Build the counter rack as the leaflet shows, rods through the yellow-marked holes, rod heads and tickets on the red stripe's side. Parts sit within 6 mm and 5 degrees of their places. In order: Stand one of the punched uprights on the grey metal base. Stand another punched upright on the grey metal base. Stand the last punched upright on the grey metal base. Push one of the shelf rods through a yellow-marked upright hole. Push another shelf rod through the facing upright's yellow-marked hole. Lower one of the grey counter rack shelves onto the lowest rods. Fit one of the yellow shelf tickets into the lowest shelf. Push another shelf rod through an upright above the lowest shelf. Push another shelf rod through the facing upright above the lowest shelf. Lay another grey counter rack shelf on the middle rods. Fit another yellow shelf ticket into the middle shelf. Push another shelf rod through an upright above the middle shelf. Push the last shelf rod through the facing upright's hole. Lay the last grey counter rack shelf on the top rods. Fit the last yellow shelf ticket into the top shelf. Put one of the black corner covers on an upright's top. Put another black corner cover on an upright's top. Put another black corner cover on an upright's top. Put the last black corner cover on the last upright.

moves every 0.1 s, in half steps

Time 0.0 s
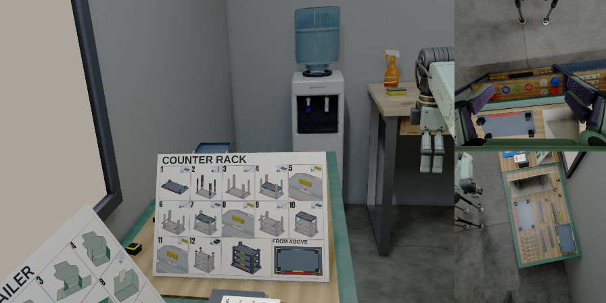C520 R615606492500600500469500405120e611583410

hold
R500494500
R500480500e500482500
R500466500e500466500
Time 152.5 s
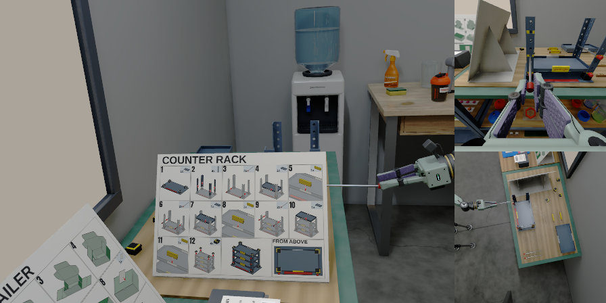C520 R596626507406529518519500598013e711602426

R498500501
hold
hold
R474500506
R446500511e457500517
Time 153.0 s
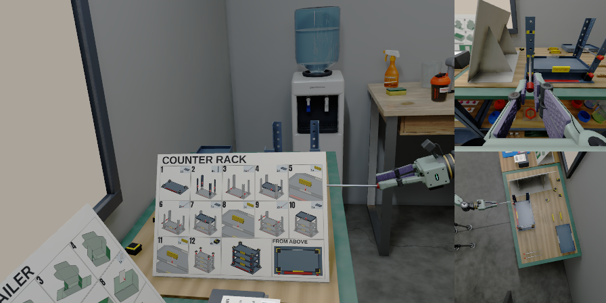C520 R594626508406529518519500598013e709602427

R431502515e447498523
R429500516e443500529
R426498515e444500531
R426500515e446498532
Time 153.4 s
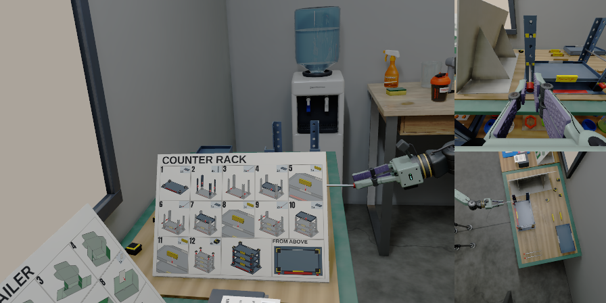C520 R578626511406529518519500598013e697601433

R432502514e451502533
R441500513e458498530
R458498508
R472498505
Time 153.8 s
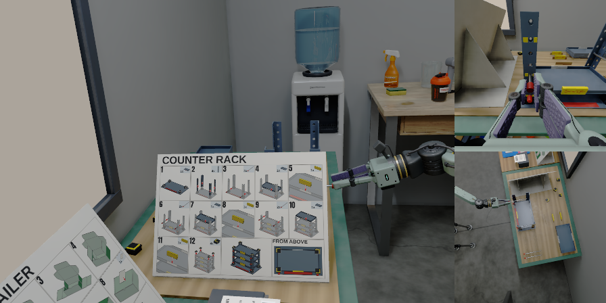C520 R566626513406529518519500598013e688601439

R486498503
hold
hold
hold
R496500500
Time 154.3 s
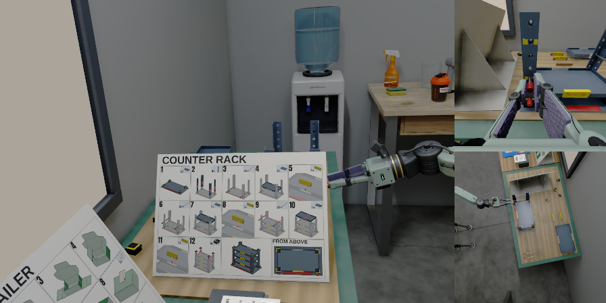C520 R564626514406529518519500598013e687601440

R491500499
R489500500
R489500500
R489500500
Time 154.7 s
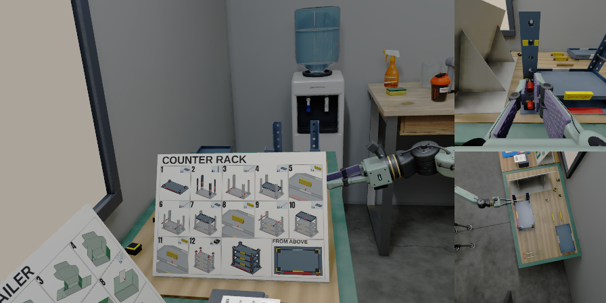C520 R562626514406529518519500598013e685601441

R488500503
R488500503
R490498502
R492498501
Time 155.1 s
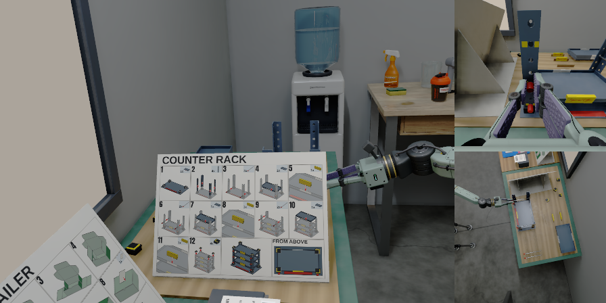C520 R559626514406529518519500598013e684601443

hold
hold
hold
hold
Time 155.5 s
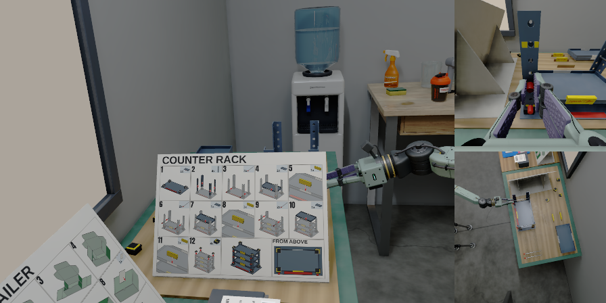C520 R559626514406529518519500598013e683601443

R500500500500500500514
R500500500500500500509
hold
hold
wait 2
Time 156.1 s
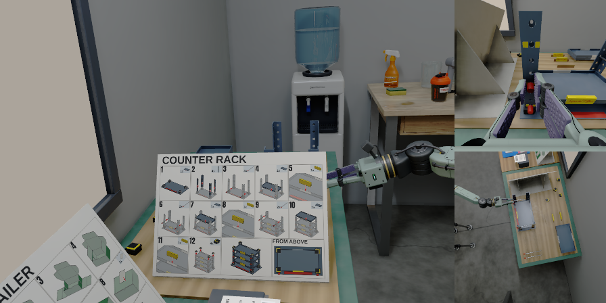C520 R559626514406529518519500598018e683601443

hold
hold
R511496500498502501500
R533488502496504501500e518482486
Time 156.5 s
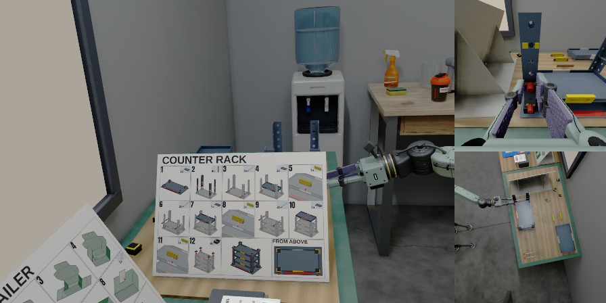C520 R561625514406529519520501598022e684601442

R552478516491508499500e526460483
R562468542483516496505e523430493
R561460570476524494500e513400512
R549456590474528493500e497402531
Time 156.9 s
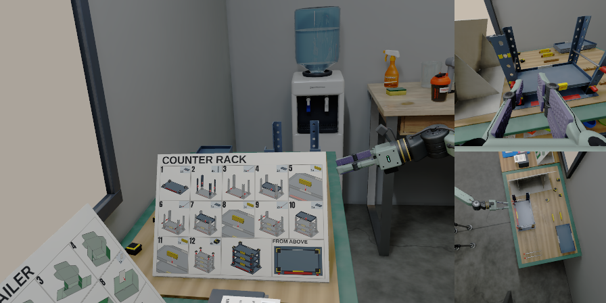C520 R573618525410534527533514593027e688587441

R538452605472532490497e481432540
R528450612475532486500e468464543
R520448615479532485500e454486551
R518450615479534485500e448496558
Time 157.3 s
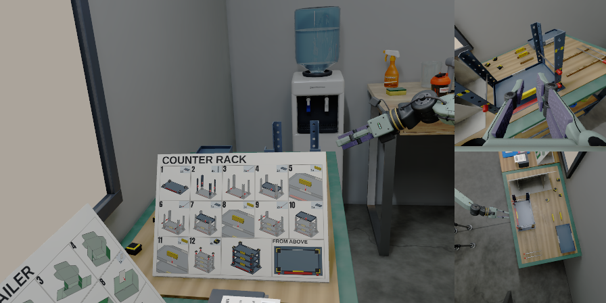C520 R578608547420546538553524582024e682578451

R519454617474536484500e442498571
R520456619471540486500e443484588
R520462615467544487500e449474598
R522464614463546489500e447486610
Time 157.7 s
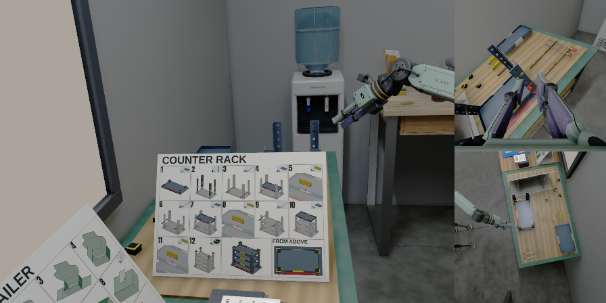C520 R583597575442566547579533551024e669574470

R522476592468540491500e449506604
R516486567477530492500e468504582
R509492539486518497500e484496552
R505494517494508500500
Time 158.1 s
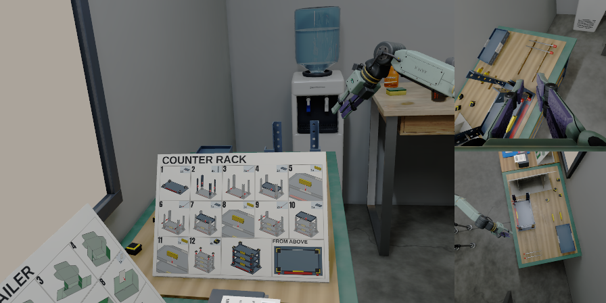C520 R586594589455576546589535529024e662574488

hold
hold
hold
hold
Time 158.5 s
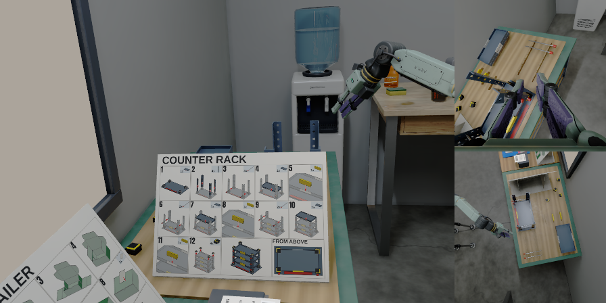C520 R586594588455576546589535529024e662574488

B504499500
B512498500
B522498500
B531497500
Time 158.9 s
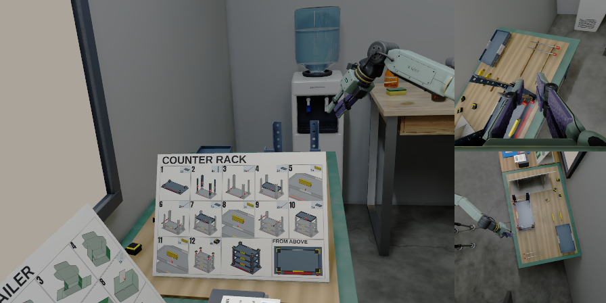C520 R580594590454576546589536529024e657574489

B539495500
B547494500
B553494500
B558494500
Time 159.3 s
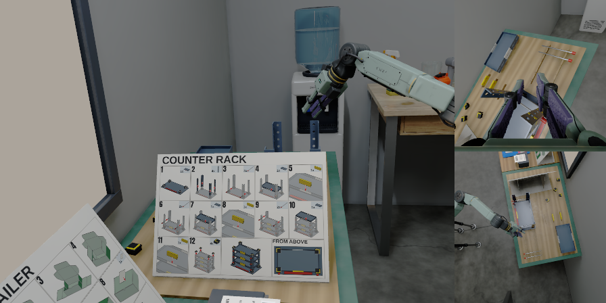C520 R559594597455576546589535529024e638574496

B562493501
B566492501
B568492500
B568492500
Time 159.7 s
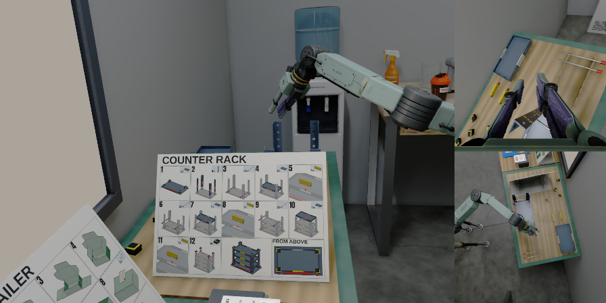C520 R531595605455576546589535529024e611574504

B568492500
B567492500
R498502501 B564493500
B558493500
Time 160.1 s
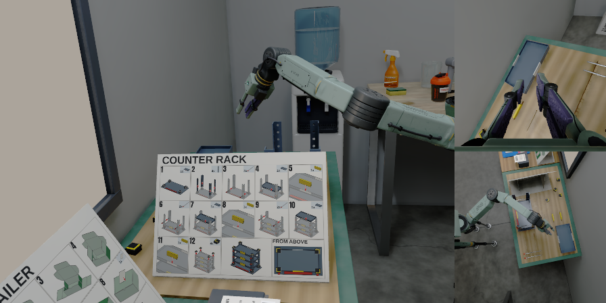C520 R504595614455576546589535529024e583574513

B554494500
B547495500
B539495500
B531496500
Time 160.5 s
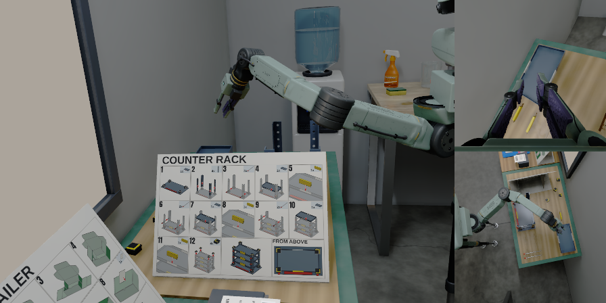C520 R486595619455576546589535529024e563574519

B523497500
B514499500
hold
hold
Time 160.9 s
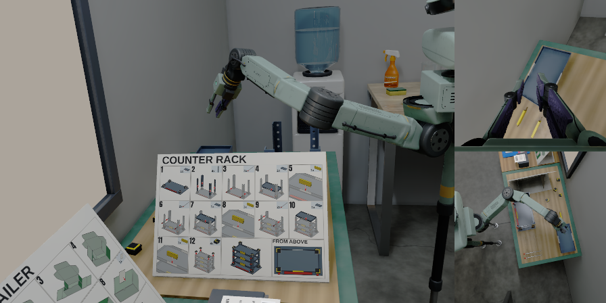C520 R480594621455576546589535529024e556574521

hold
hold
hold
hold
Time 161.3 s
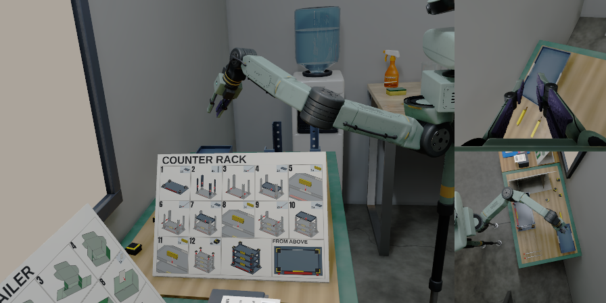C520 R480594621455576546589535529024e556574521

R501506504499502498500
R509534518491512493500
R515568533483524485500
R520590544482534477500
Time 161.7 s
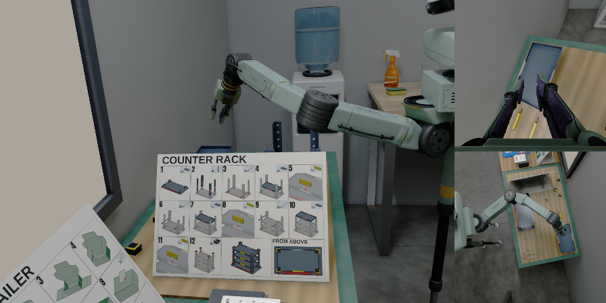C520 R483604626467583545594530515024e554577526

R520598546487540473500
R519600546493538471500
R514598546499534470500
R510582541505524474500
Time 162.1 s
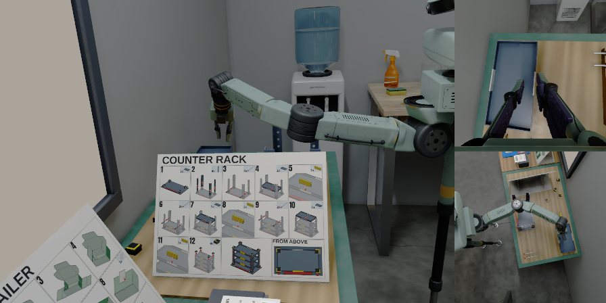C520 R486623635495589546599511489024e548590543

R508564531505516481500
R504540520504508488500
R500522511501504493500
R500508504
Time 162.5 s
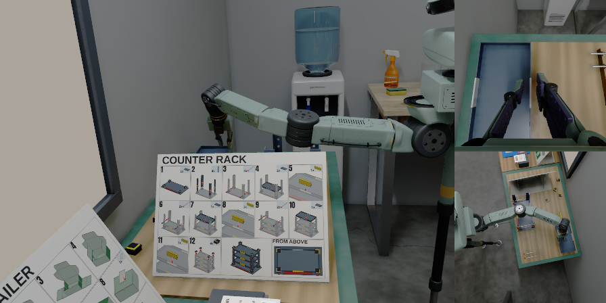C520 R487633640509587549598500481024e548597552

hold
hold
hold
hold
R499518498502500499486
